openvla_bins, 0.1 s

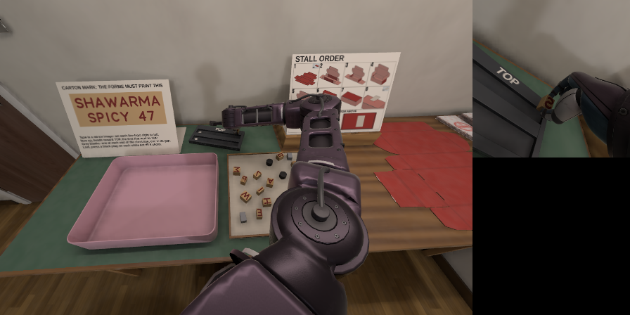R 3 -131 731, 6 48 88, 22 -86 46, 13, tips 14 22 104, 13 58 105, 5 38 53, -8 35 47, -18 35 43. Base. Head -49 49. Camera 523, 0 -66 -75

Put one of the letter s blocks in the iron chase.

129 129 127 128 127 127 0 128 128 128 128 128 128 128 128 128 128 128 128 128 128 128 128 128 128 128 128
